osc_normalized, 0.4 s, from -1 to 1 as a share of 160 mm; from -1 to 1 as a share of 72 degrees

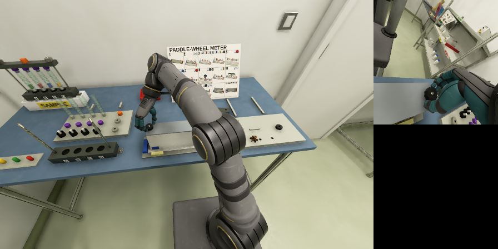R 391 250 140, 1 0 -100, -70 72 -1, 29, tips 13 18 104, 20 60 105, 5 59 105. Base. Head -7 47. Camera 19 150 529, 68 -8 -73, -12 -99 0

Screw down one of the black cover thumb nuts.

[-0.001, 0.004, -0.005, -0.001, -0.004, -0.446, 0.42, 0.001, 0.017, 0.000, 0.001, -0.002, -0.001, 0.003, -0.015, 0.000, 0.000, 0.000, 0.000, 0.000, 0.000]
